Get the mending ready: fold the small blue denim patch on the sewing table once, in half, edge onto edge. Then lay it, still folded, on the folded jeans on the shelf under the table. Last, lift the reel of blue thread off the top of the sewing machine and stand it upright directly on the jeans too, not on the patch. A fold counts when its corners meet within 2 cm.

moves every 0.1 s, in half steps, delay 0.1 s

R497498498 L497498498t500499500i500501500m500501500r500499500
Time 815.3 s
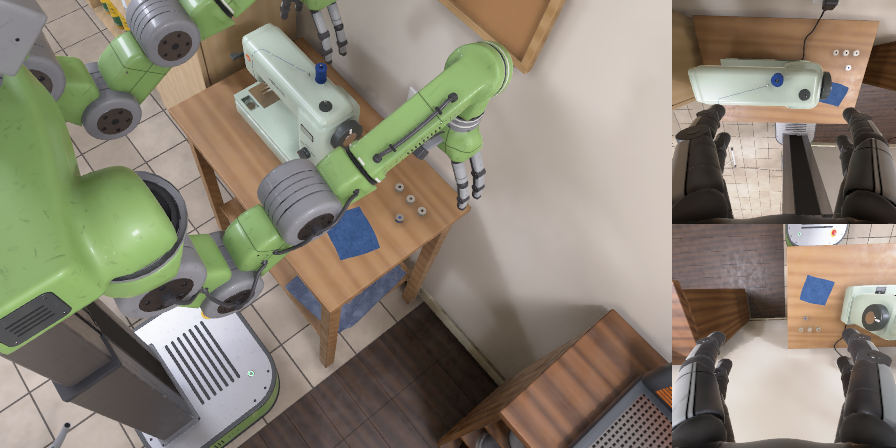C563 R556705381500600500439500579126t518426647i518574647m482574647r482426647e494670344 L497705463500600500561500421126t518574647i518426647m482426647r482574647e435667424

R494506501500496500500t500506500i500494500m500494500r500506500 L499504502t500494500i500506500m500506500r500494500
R489520504500490500500t500512500i500489500m500489500r500511500 L499512504t500488500i500512500m500512500r500488500
R479544511500482500500t500511500i500489500m500489500r500511500 L501526511t500489500i500512500m500512500r500488500
R469566517500472500500t500509499i500489499m500489499r500511499 L505540519t500491500i500511500m500511500r500489500
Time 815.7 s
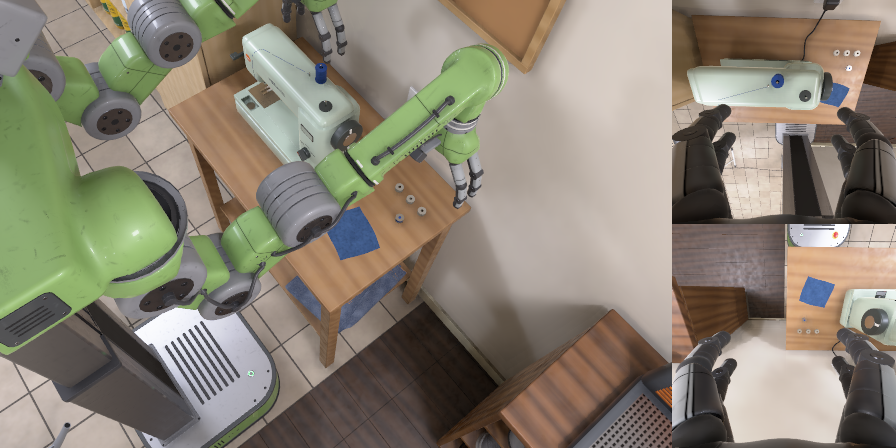C563 R554710383500600500433500574111t518437647i518564647m482564647r482436647e492674344 L498708464500600500561500421110t518563647i518437647m482437647r482563647e436670425

R463582522500464500500t500506500i500489500m500489500r500511500 L507554523t500494500i500511500m500511500r500489500
R460592525500460500500t500505500i500489500m500489500r500511500 L509564525t500495500i500511500m500511500r500489500
R459596524500458500500t500506500i500488500m500488500r500512500 L507564523t500495500i500511500m500511500r500489500
R459594524501458498500t500507500i500489500m500489500r500511500 L506558518t500493500i500511500m500511500r500489500
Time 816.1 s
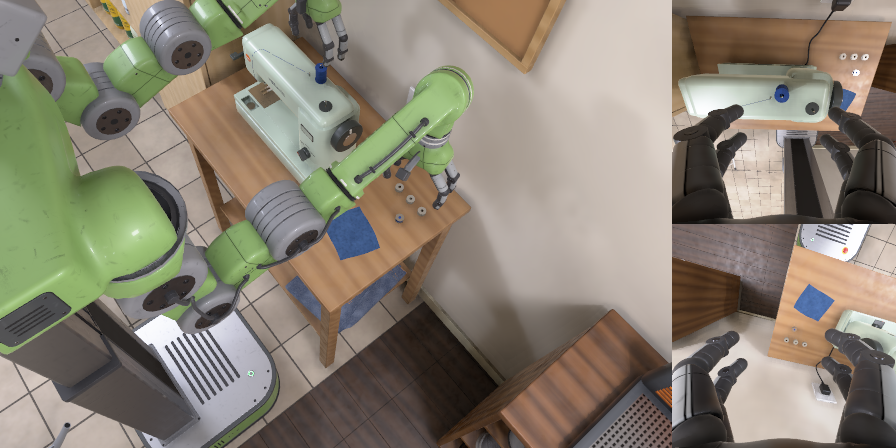C563 R546729388500600500415500552091t518444647i518551647m482551647r482449647e486689344 L500720470499600500561500421090t518556647i518450647m482450647r482550647e438678428

R459594524501458498500t500508500i500489500m500489500r500511500 L503546510t500492500i500511500m500511500r500489500
R458594521500460500500t500508500i500488500m500488500r500512500 L499530504t500491500i500512500m500512500r500488500
R458594521502460501500t500508500i500488500m500488500r500512500 L497514500t500491500i500512500m500512500r500488500
R459596524502458501500t500509500i500488500m500488500r500512500e476546499 L498504499t500491500i500510500m500510500r500490500
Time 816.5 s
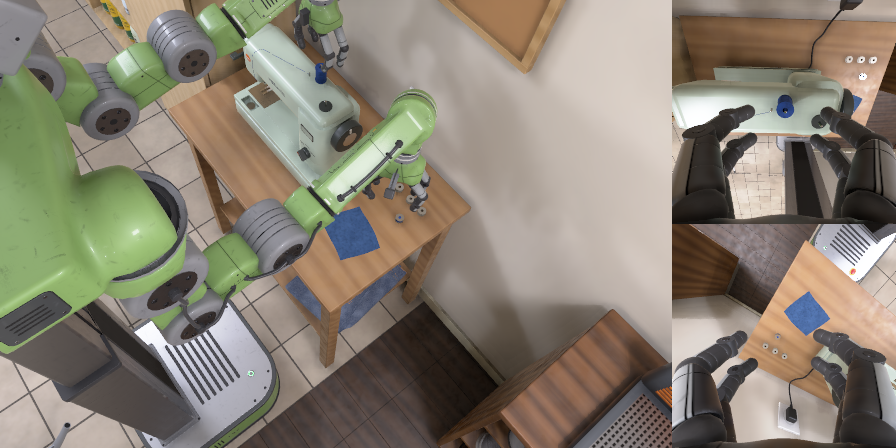C563 R538750393500600500403500523067t518454647i518537647m482537647r482463647e480702344 L501728471500600500561500421067t518546647i518463647m482463647r482537647e439684429

R460596525501458498500t500509500i500489500m500489500r500511500 Lt500492500i500505500m500505500r500495500
R460594525501458498500t500511500i500495500m500495500r500505500 Lt500490500i500503500m500503500r500497500
R460594522501460498500t500512500i500496500m500496500r500504500 Lt500499499i500503499m500503499r500497499
R460594522501460498500t500505500 Lt500490498i500518496m500518496r500482496
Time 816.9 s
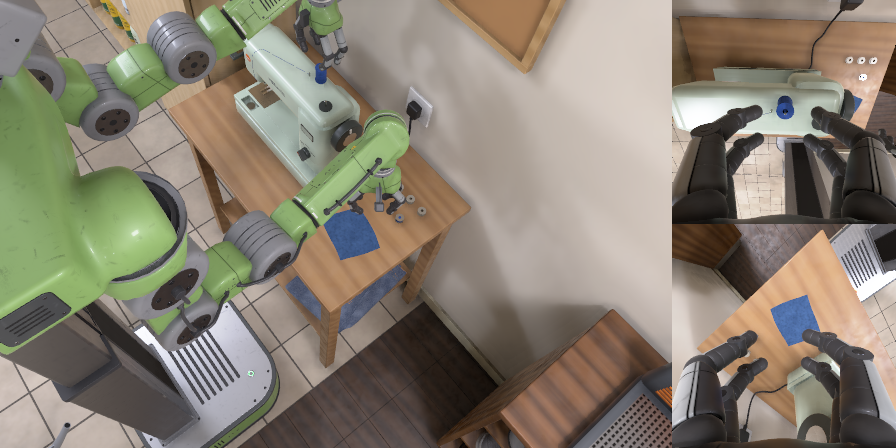C563 R529771399500600499400500492045t518467647i518528647m482528647r482472647e475711344 L501728471500600500561500421051t518535647i518469647m482469647r482531647e439684429

R463594522503460500500t500509498i500483496m500483496r500517496 Lt500497500i500501500m500501500r500499500
R466594521502462501500t500503500i500499500m500499500r500501500 Lt500495501
R472592516501470498500t500508499i500492498m500492498r500508498 Lt500499501
R480590510501480498500t500501501i500507502m500507502r500493502
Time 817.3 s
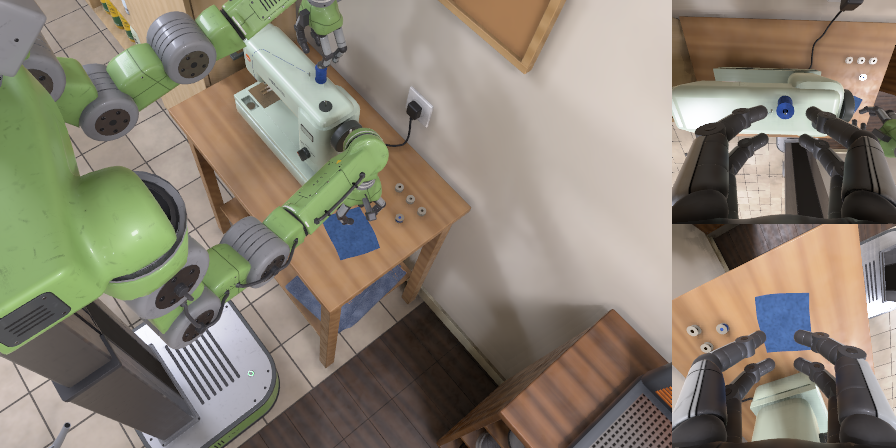C563 R522791403500600499406499466031t518474646i518521646m482521646r482479646e472718345 L501728471500600500561500421044t518531647i518471647m482471647r482529647e439684429

R489574504503490500500i500505501m500505501r500495501
R496552502i500506501m500506501r500494501
R500528500t500499500
R500508497
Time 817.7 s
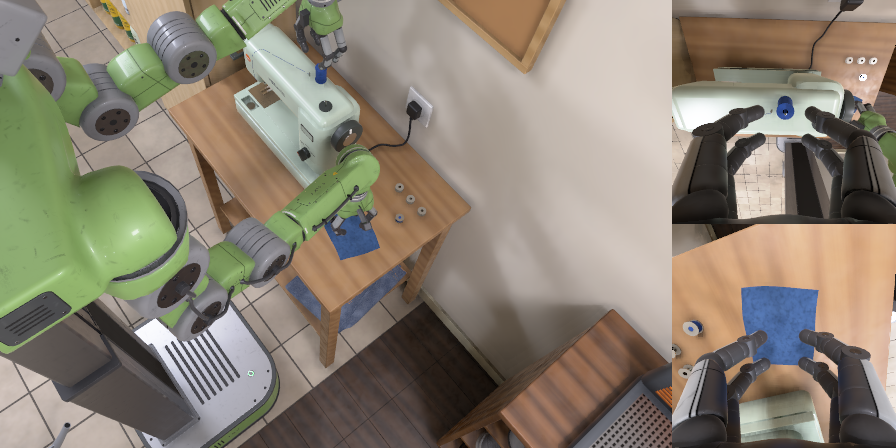C563 R521804404499600500408499461035t518474647i518526647m482526647r482474647e473721347 L501728471500600500561500421044t518531647i518470647m482470647r482530647e439684429

hold
hold
hold
hold
hold
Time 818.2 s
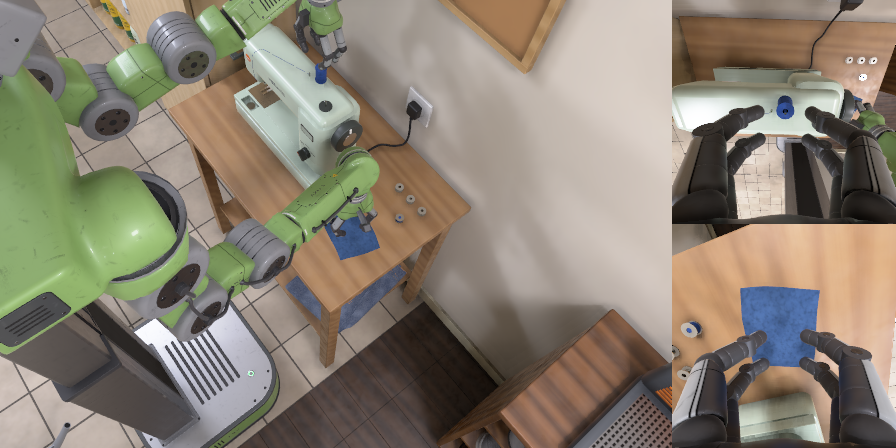C563 R521804404500600500408500462036t518474647i518526647m482526647r482474647e473722346 L501728471500600500561500421044t518531647i518470647m482470647r482530647e439684429

L497498498
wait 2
R498500496 L497500498
R501512496 L500512497
R505524496 L501524498
R508532496 L501536498
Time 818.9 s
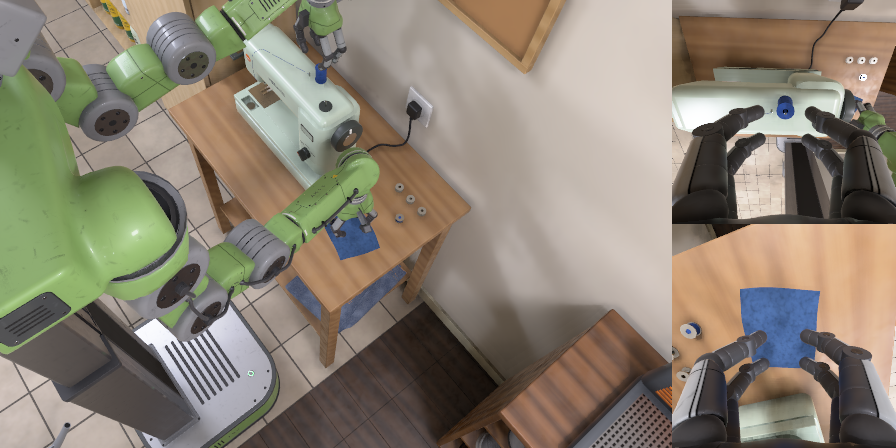C563 R521806403500600500408500461036t518474647i518526647m482526647r482474647e474722347 L501730471500600500561500421045t518531647i518470647m482470647r482530647e439686429

R508536496 L501544498
R505530496 L500542497
R500520497 L497534498
R497512498 L497526498
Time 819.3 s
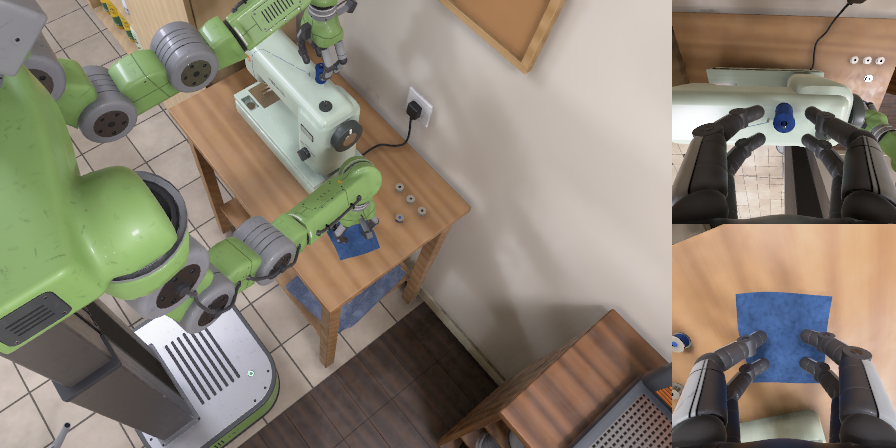C563 R523813403499600500408499462036t518474647i518526647m482526647r482474647e476723348 L502739471500600500561500421045t518531647i518470647m482470647r482530647e438691429

R497506498500500497500 L497520498
R498502499
hold
L498500499
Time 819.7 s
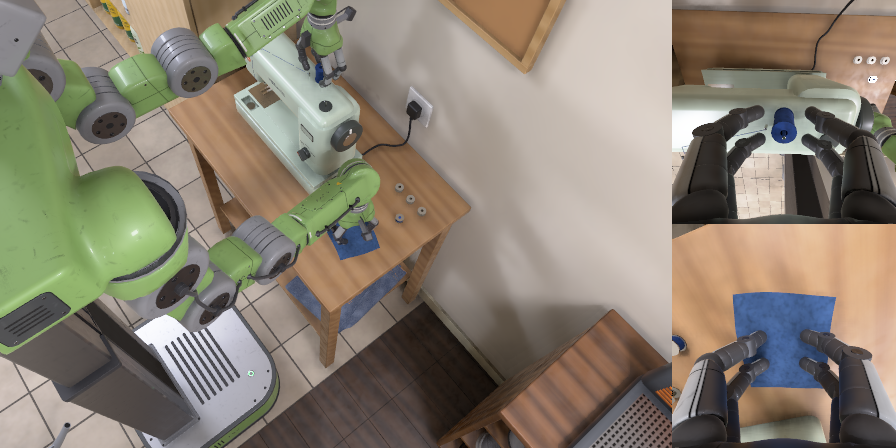C563 R523814403500600500408500462036t518474647i518526646m482526646r482474647e476723349 L502742471500600500561500421045t518531647i518470647m482470647r482530647e438693429

Ri500501500 L498500499
Rt500503500i500498500m500498500r500502500 Lt500497500i500503500m500503500r500497500
Rt500505500i500495500m500495500r500505500 Lt500495500i500505500m500505500r500495500
Lt500494500i500505500m500505500r500495500
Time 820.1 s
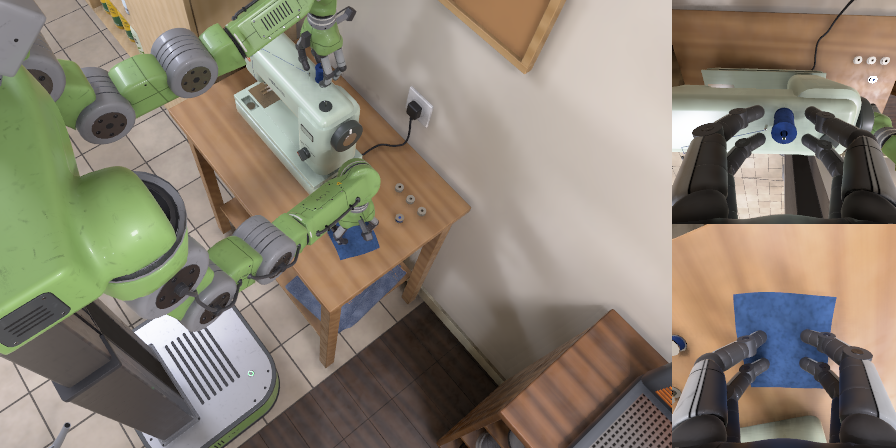C563 R523814403500600500408500462034t518475647i518526646m482526646r482475646e476723349 L502742471500600500561500421042t518529647i518471647m482471647r482529647e438693429

Rt500505500i500496500m500496500r500505500 Lt500494500i500505500m500505500r500495500
Rt500505500i500496500m500496500r500505500 Lt500494500i500505500m500505500r500495500
Rt500505500i500496500m500496500 Lt500494500i500505500m500505500r500495500
Rt500505500i500496500m500496500r500504500 Lt500494500i500505500m500505500r500495500
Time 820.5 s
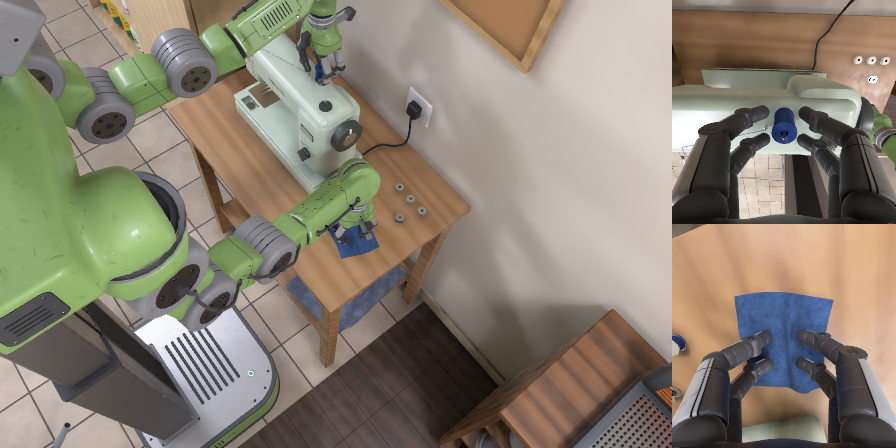C563 R523814403500600500408500462023t518482647i518521646m482521646r482480646e476723349 L502742471500600500561500421028t518521647i518477647m482477647r482523647e438693428

Rt500505500i500496500m500496500r500504500 Lt500495500i500505500m500505500r500495500
Rt500505500i500496500m500496500r500504500 Lt500495500i500505500m500505500r500495500
Rt500505500i500496500m500496500r500504500 Lt500495500i500505500m500505500r500495500
Rt500505500i500496500m500496500r500504500 Lt500495500i500505500m500505500r500495500
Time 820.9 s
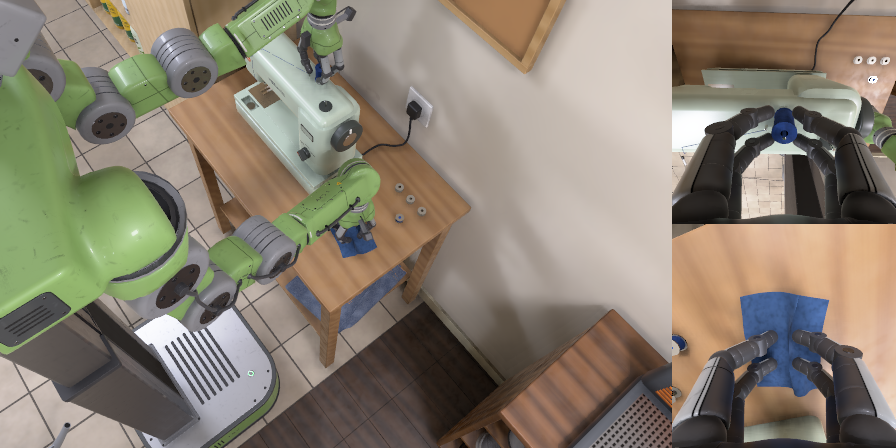C563 R523814403501600500408501462012t518488646i518516646m482516646r482485646e476723349 L502742471500600500561500421016t518515647i518483647m482483647r482517647e438693428

Rt500505500i500496500m500496500r500504500 Lt500495500i500505500m500505500r500495500
Rt500505500i500496500m500496500r500504500 Lt500495500i500505500m500505500r500495500
Rt500504500i500496500m500496500r500504500 Lt500495500i500505500m500505500r500495500
Rt500504500i500496500m500496500r500504500 Lt500495500i500505500m500505500r500495500
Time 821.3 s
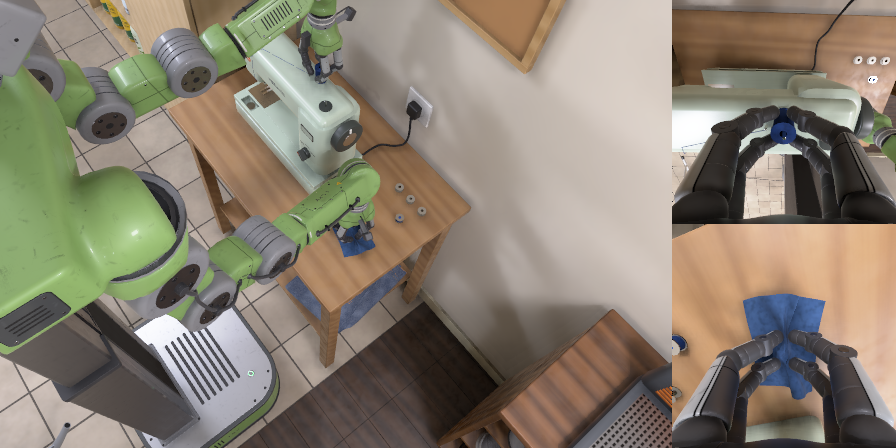C563 R523814403501600500408501462002t518494646i518512646m482512646r482489646e476723349 L502742471500600500561500421004t518509647i518488647m482488647r482512647e438693428

Rt500504500i500496500m500496500r500504500 Lt500496500i500505500m500506500r500495500
Rt500505500i500495500m500496500r500504500 Li500506500m500506500r500495500
Rt500501499m500496500r500505500 Lt500496497i500506497m500506497r500495497
Rt500501499i500499499m500495500r500505500 Lt500493496i500509495m500508495r500492495
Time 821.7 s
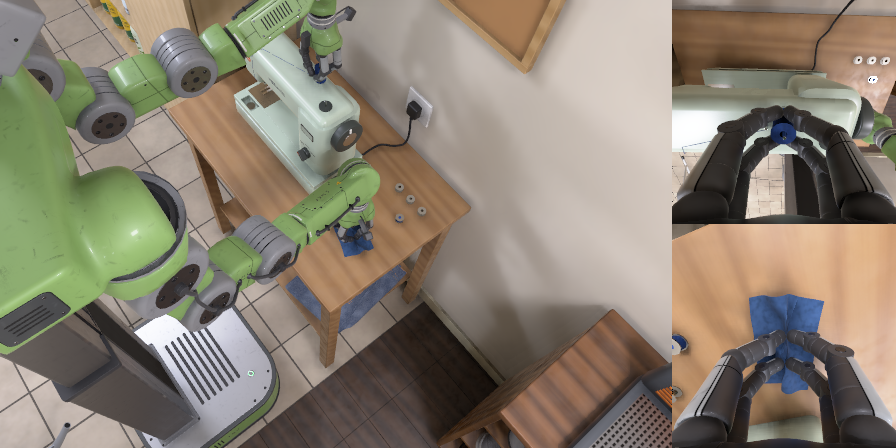C563 R523814403501600500408501462000t518495648i518511648m482509647r482493647e476723349 L501742471500600500561500421000t519506648i518492648m482492648r482507647e438693429

Rm500494500r500506500 Lt500492496i500510495m500510495r500490495
Rm500494499r500504499 Li500510496r500491497
Rt500504498i500494498m500494497r500506497 Lt500495499i500507498m500506498r500494499
Rt500507496i500488496m500489494r500511494 Lr500494498
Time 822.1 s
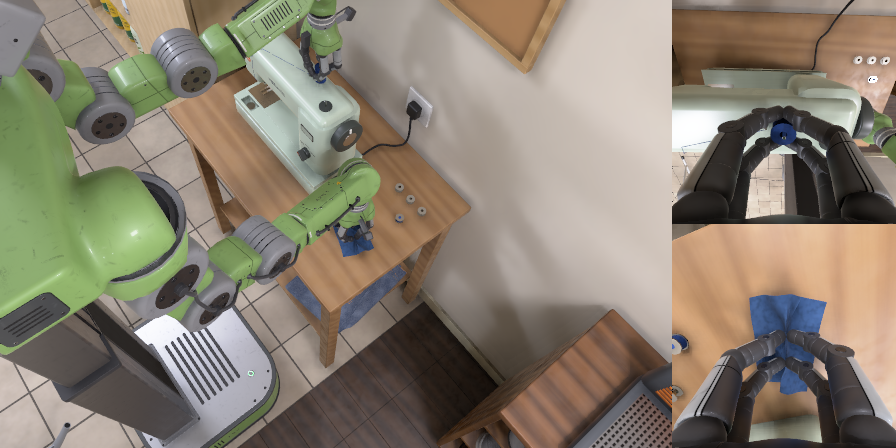C563 R523814403501600500408501462000t518495647i518511647m482508648r482493648e476723349 L501742471500600500561500421000t519505646i518493647m482494646r482506646e438693428

Rt500507497 Lt500495498
Ri500489496r500511495
Rm500489496
hold
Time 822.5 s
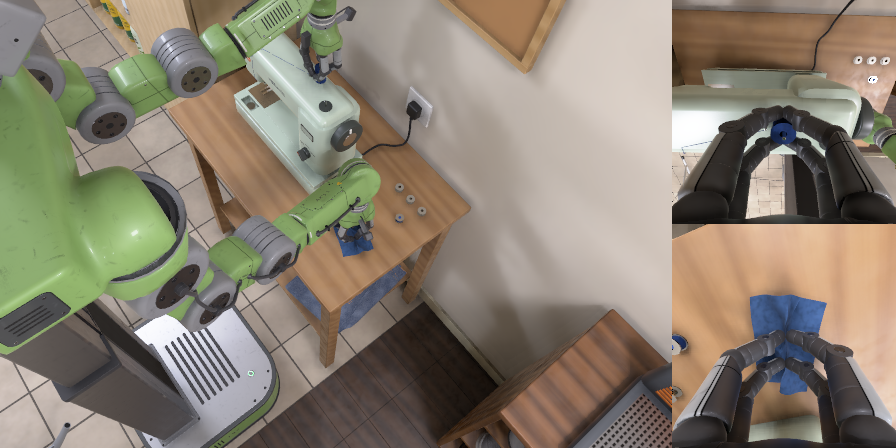C563 R523814403501600500408501462000t518495647i518510647m482508647r482494647e476723349 L502742471500600500561500421000t519505647i518492647m482493647r482506646e438693429

hold
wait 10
R498492496
R498480496
R498472499
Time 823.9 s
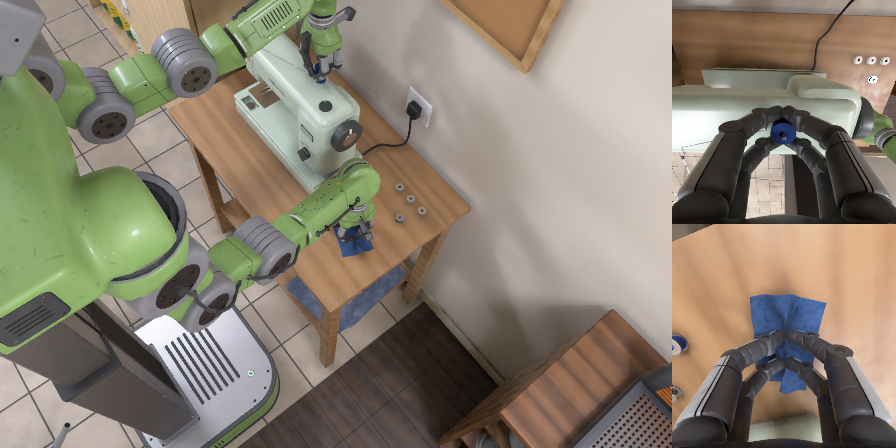C563 R523812403500600500408500462000t518495647i518510647m482508647r482493647e475723348 L502742471500600500561500421000t519505647i518492647m482493647r482506646e438693429

R497472498
R497482498
hold
hold
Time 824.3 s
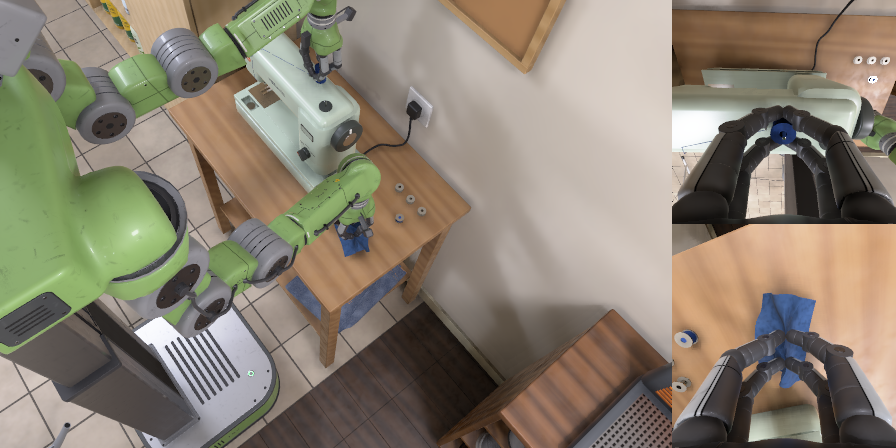C563 R522809403501600500408500462000t518495647i518510647m482508647r482493647e474722347 L501742471500600500561500421000t519505647i518492647m482493647r482506646e438693428

hold
hold
hold
R498498499
hold
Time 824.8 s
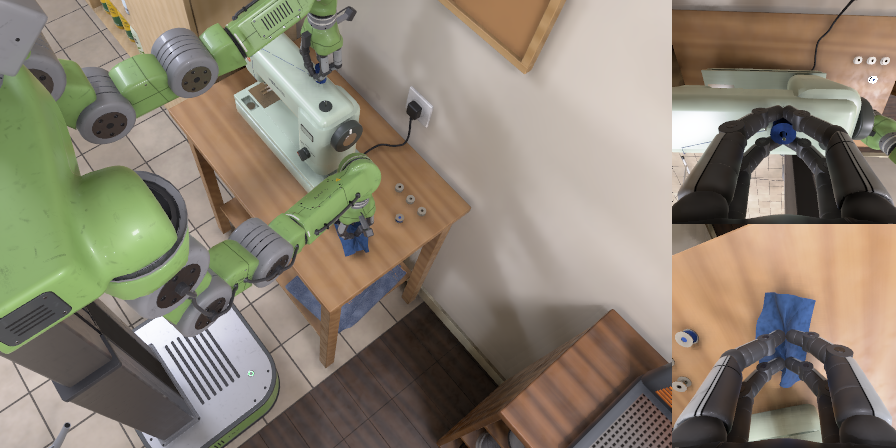C563 R523809403501600500408500462000t518495647i518510647m482508647r482493647e474722347 L502742471500600500561500421000t519505647i518492647m482493647r482506646e438693428

hold
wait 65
Re503494502
R498494499503500492500 L497494498
R497486498508500481500 L497488498
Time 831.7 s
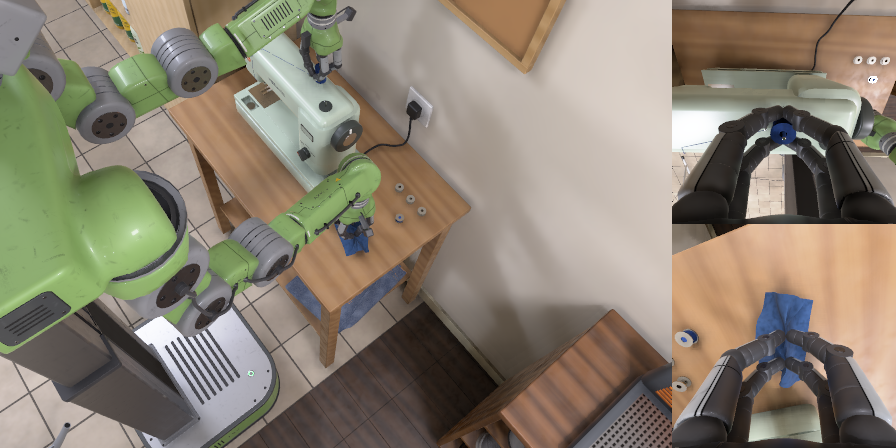C563 R523808403503600501408503462000t518495647i518511647m482508647r482493647e473722346 L502742471500600500561500421000t519505647i518492647m482493647r482506646e438692428

R494478495513500467500 L497480498
R491472495519500456500 L497472498
R486478492521500450500 L497468498
R480490490521500450500 L497466498
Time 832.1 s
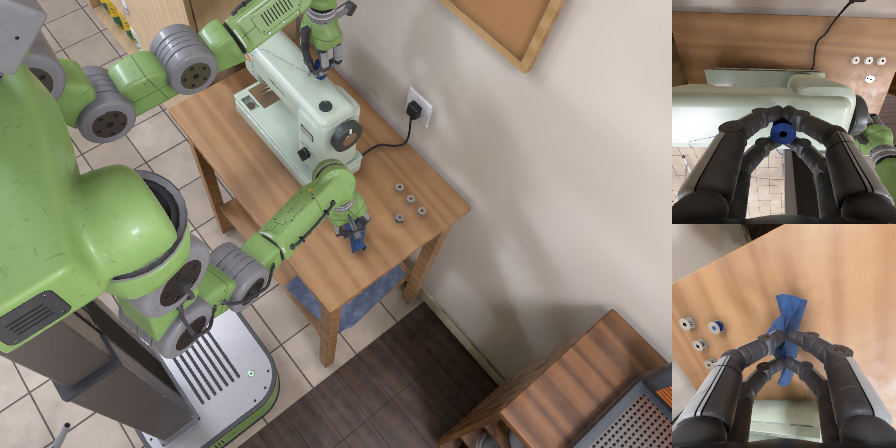C563 R522804403531594512413533464000t518495647i518511647m482508647r482493647e459728333 L501737471500600500561500421000t519505647i518492647m482493647r482506646e438690429

R470508487518500458500 L498468499
R461522485515500468500 L501468498
R457528484510500480500 L500470500500498500500
R456528481 L498470499
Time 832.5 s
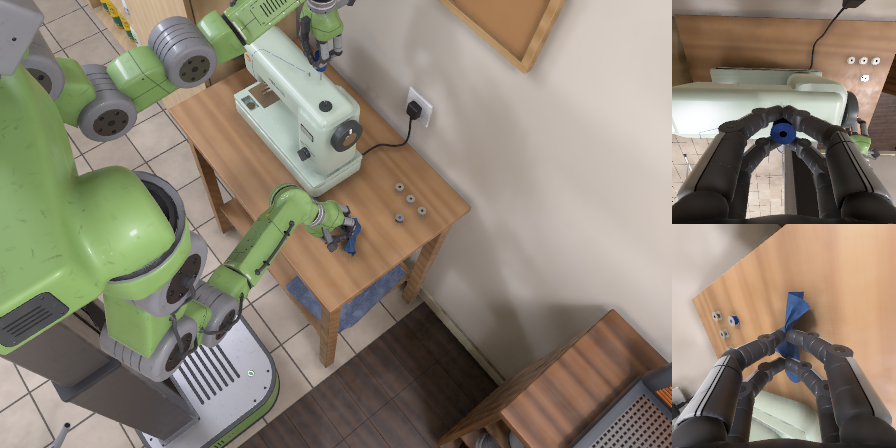C563 R515807400552583521424556468000t518495647i518511647m482506647r482495646e450733320 L502731471500600500562500421000t519505647i518492647m482493647r482506646e439685429

R459524481 L497478498
R462520483 L498484499
R470516487
R480512490
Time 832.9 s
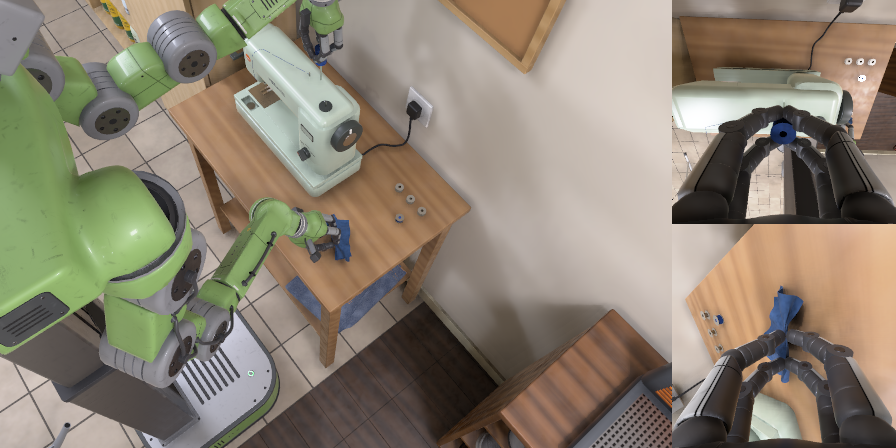C563 R508811397553582522424557469000t518495647i518511647m482506647r482495647e447734316 L502727471500600500562500421000t519505647i518492647m482493647r482506646e439683429

R489504494
R496500499
hold
L497498498
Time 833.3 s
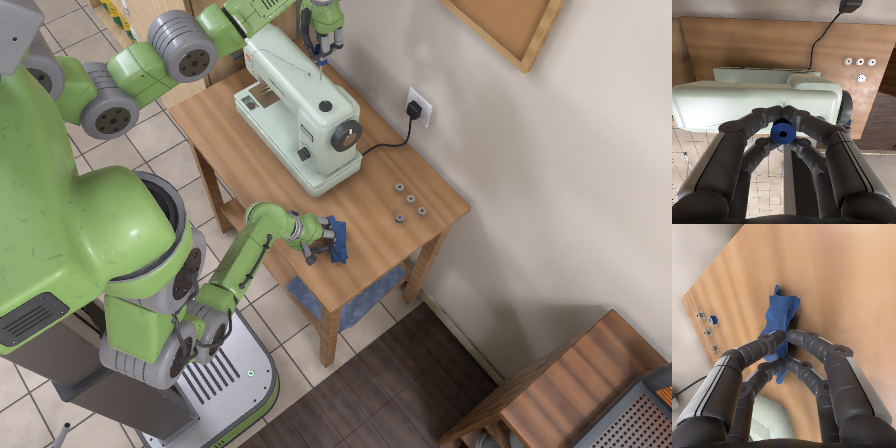C563 R506812396553582522424557469000t518495647i518511647m482506647r482495647e447734315 L502727471500600500562500421000t519505647i518492647m482493647r482506646e439683429

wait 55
Rt500506497i500491496m500493496r500507496
Rt500498499i500497498m500500498r500499499
Rt500489499i500506499m500509499r500489500
Rt500486500i500510500m500513500r500486500
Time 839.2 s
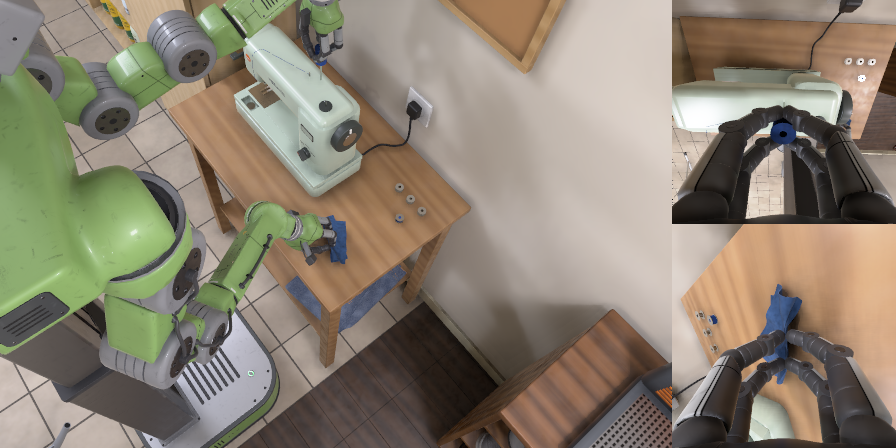C563 R506812396553582522424557469002t518492646i518510646m482508646r482493646e447734315 L502727471500600500562500421000t519505647i518492647m482493647r482506646e439683429

Rt500487501
Rt500494500
hold
Rr500498500
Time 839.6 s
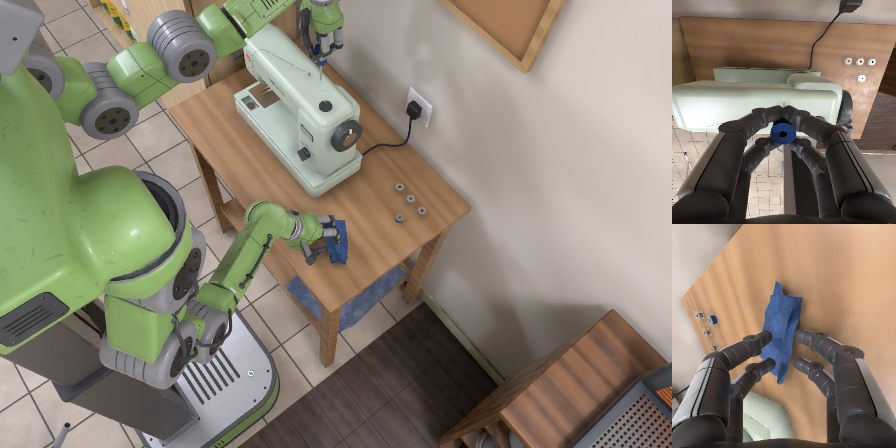C563 R506812396553582522424557469024t518480646i518520647m482520647r482481646e447734315 L502727471500600500562500421000t519505647i518492647m482493647r482506646e439683429

R498498499
R498496499
hold
R498496499
R497494498
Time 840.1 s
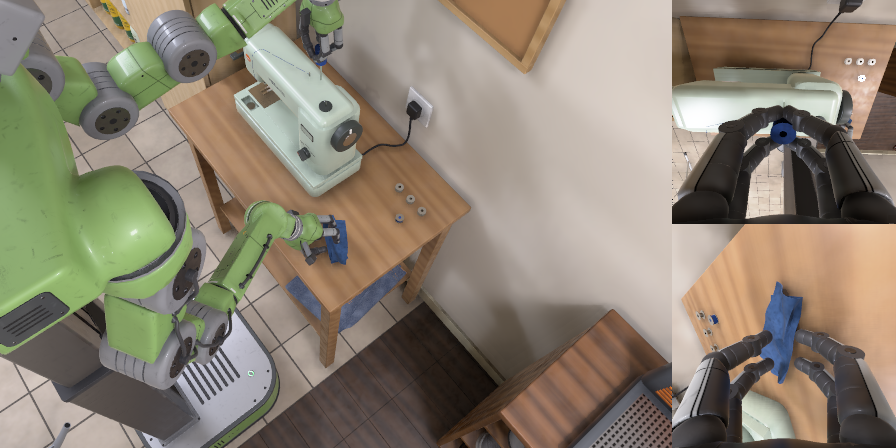C563 R506812396553582522424557469024t518480646i518520647m482520647r482480646e447734315 L502727471500600500562500421000t519505647i518492647m482493647r482506646e439683429

R495492496
R491492495
R485490493
R483486492
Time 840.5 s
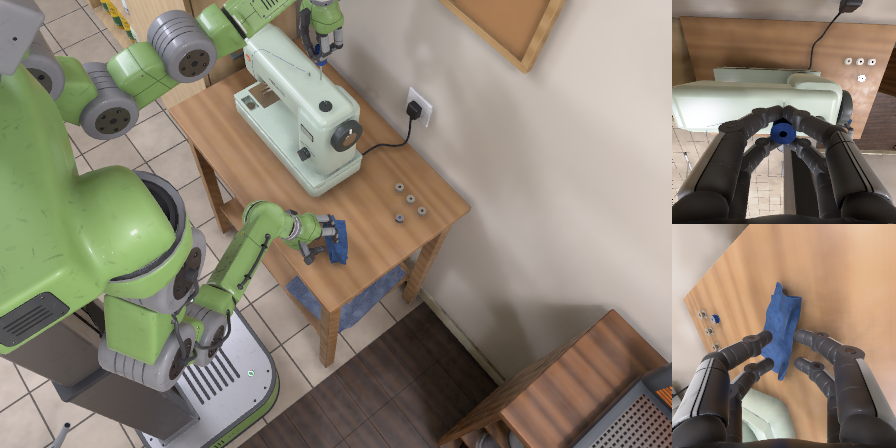C563 R505810396553582522424557469024t518480646i518520647m482520647r482480646e447733313 L502727471500600500562500421000t519505647i518492647m482493647r482506646e439683429

R485478493499500504500
R489470494494500511500
R496460499491500518500
R504458508489500524500
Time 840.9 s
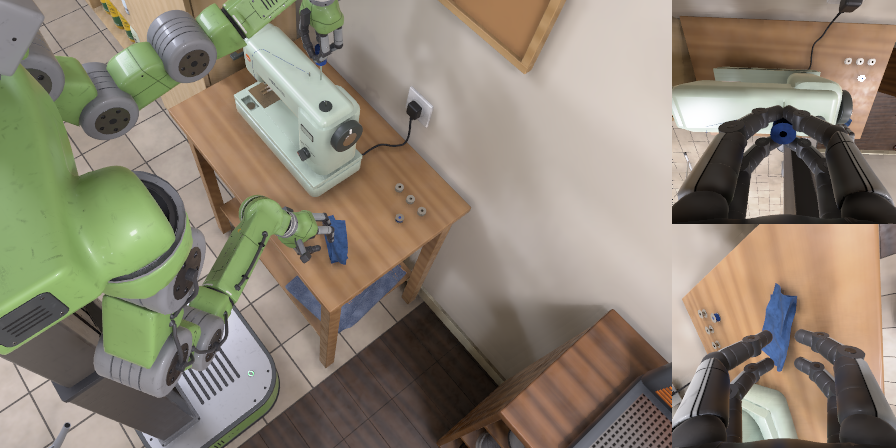C563 R502804395546587519420550467024t518480646i518520647m482520647r482480646e446731313 L501727471500600500562500421000t519505647i518492647m482493647r482506646e439683429

R511464521488500529500
R520478536486500535500
R529492551483500538500
R534498557485500536500
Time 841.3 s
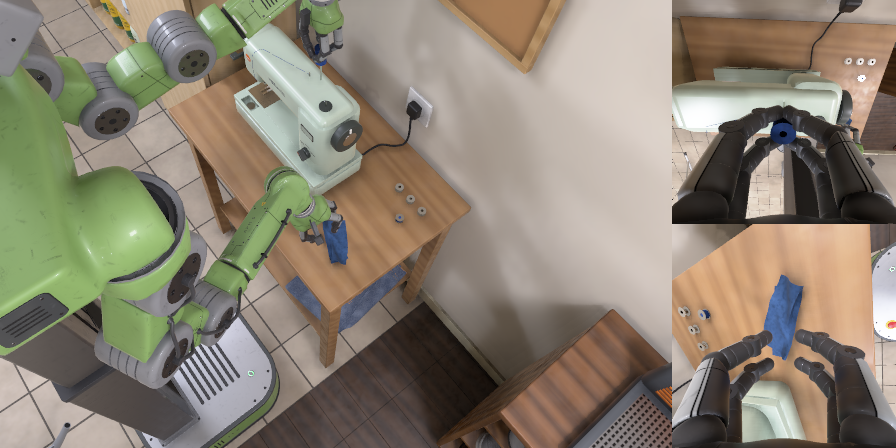C563 R506800402524597510411526463024t518480646i518520647m482520647r482480646e454728328 L501727471500600500562500421000t519505647i518492647m482493647r482506646e439683429

R534500554486500535500
R528500545488500531500
R519500530491500521500
R511498516496500512500
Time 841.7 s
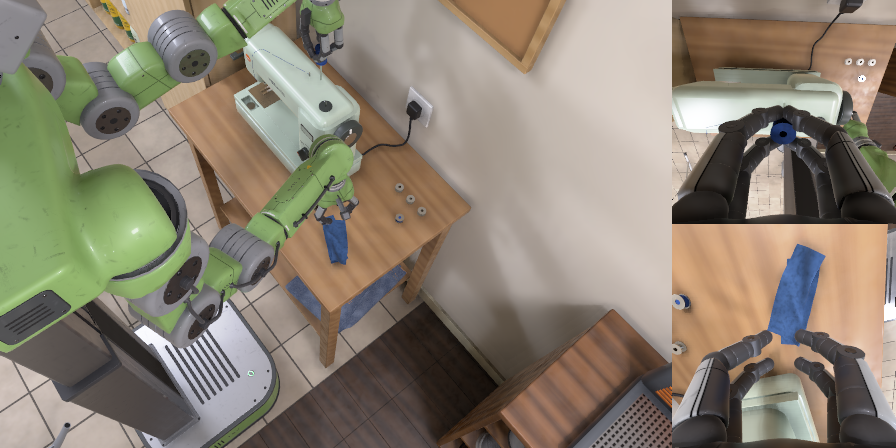C563 R512800412502600500408502461024t518480646i518520647m482520647r482480646e468722348 L502728472500600500562500421000t519505647i518492647m482493647r482506646e439683429

hold
hold
hold
hold
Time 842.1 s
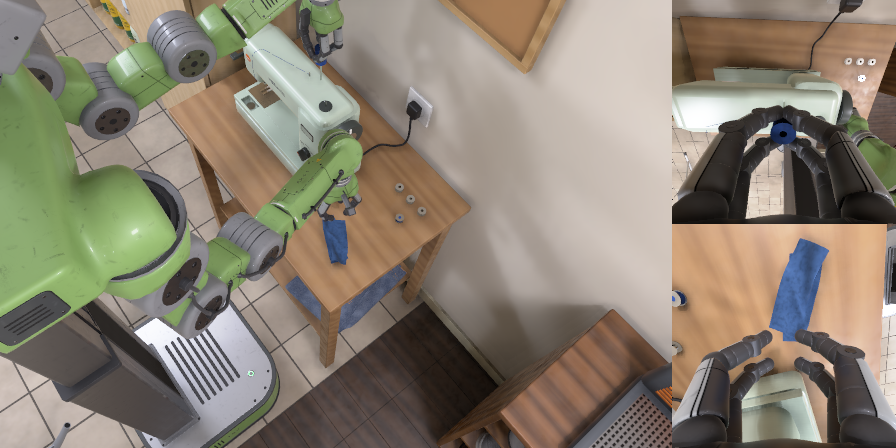C563 R512800412500600500408500461024t518480646i518520647m482520647r482480646e470721349 L501727471500600500562500421000t519505647i518492647m482493647r482506646e439683429

R509506492502510491500
R521514483503520482500
R531522473506530476500
R536526470508534473500
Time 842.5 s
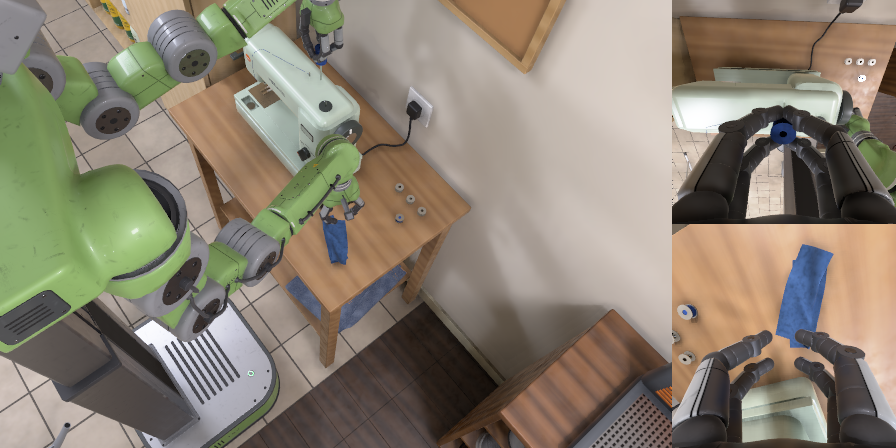C563 R517803409511599501404511474024t518480646i518520647m482520647r482480646e467724346 L502727471500600500562500421000t519505647i518492647m482493647r482506646e439683429

R531530471507530475500
R526530477504524478500
R514528488503514487500
R504526495
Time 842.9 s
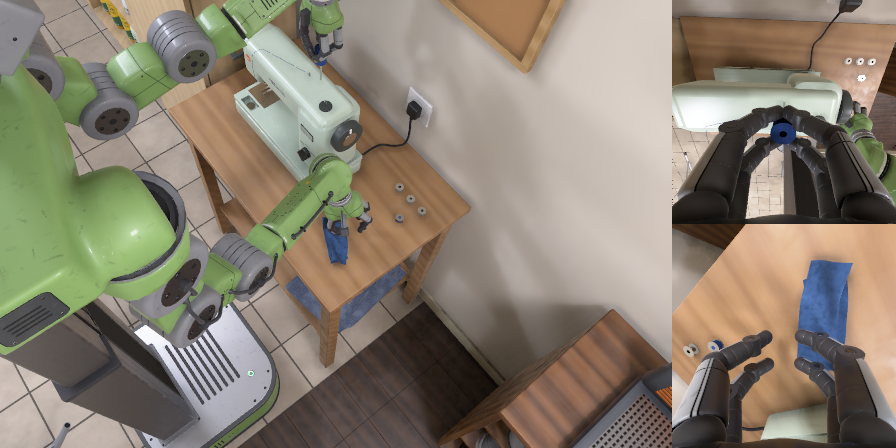C563 R523810405525597502404525492024t518480646i518520647m482520647r482480646e465728342 L501727471500600500562500421000t519505647i518492647m482493647r482506646e439683429

R498520499
R497514498
R497506500
R496502499500498500500
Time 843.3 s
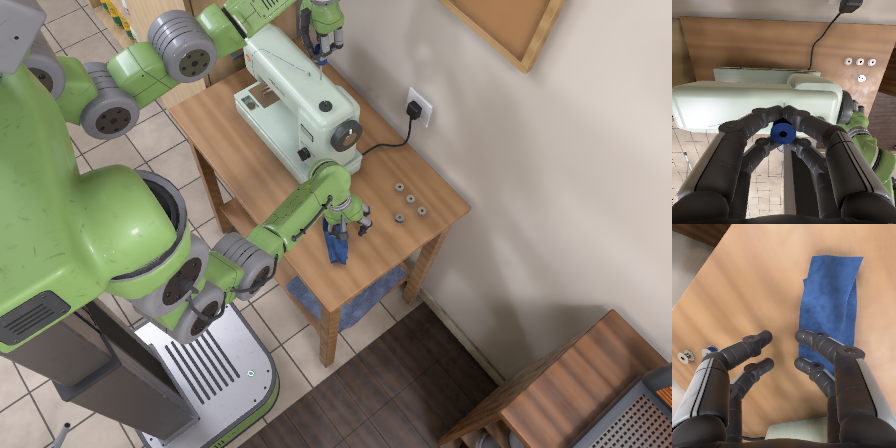C563 R523813405526597502404526492024t518480646i518520647m482520646r482480646e465728343 L502727471500600500562500421000t519505647i518492647m482493647r482506646e439683429

R492500504500494500500
R490500510500492500500
R489500511500490500500
R486500512500490500500
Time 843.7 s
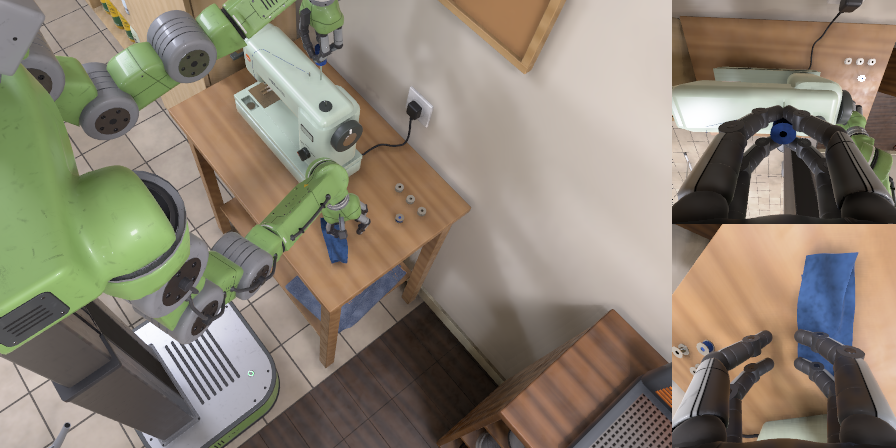C563 R521813407526597503404526487023t518480646i518519646m482519646r482480646e465728343 L502727471500600500562500421000t519505647i518492647m482493647r482506646e439683429

R484498511501490498500
R485498509501488498500
R485498509500488500500
R487498507502490501500
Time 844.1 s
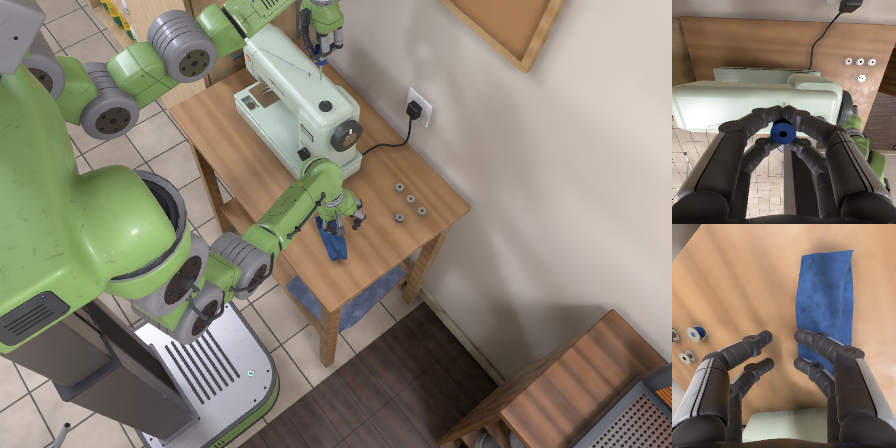C563 R518813409526597505406526479023t518480646i518519647m482519646r482480646e464728343 L501727471500600500562500421000t519505647i518492647m482493647r482506646e439683429

R491496505502494501500
R494494501500496500500
R496484499
R494472498
